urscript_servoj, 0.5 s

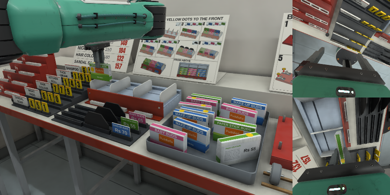R joints 87 27 -85 86 -93 92 -18, 650 -104 1004, 1 1 -100, -97 23 0, 18. L joints 77 45 -57 107 87 -115 58, 557 250 1102, 0 0 -100, 0 -100 0, 110. Torso joints 654. Base. Camera -194 -627 1226, 87 32 -38, 33 -94 -5
servoj([1.5189, 0.4698, -1.4904, 1.5006, -1.6235, 1.6079, -0.3162]) # right
rq_move(214) # right
servoj([1.3383, 0.7933, -0.9948, 1.8638, 1.5227, -2.0056, 1.0122]) # left
rq_move(0) # left
set_torso([0.654])
set_base([0.000, 0.000, 0.0000])

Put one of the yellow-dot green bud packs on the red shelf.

servoj([1.4589, 0.4726, -1.5281, 1.5051, -1.6719, 1.5403, -0.3125]) # right
rq_move(222) # right
servoj([1.3369, 0.7940, -0.9951, 1.8648, 1.5218, -2.0044, 1.0121]) # left
set_base([0.000, 0.000, 0.0001])
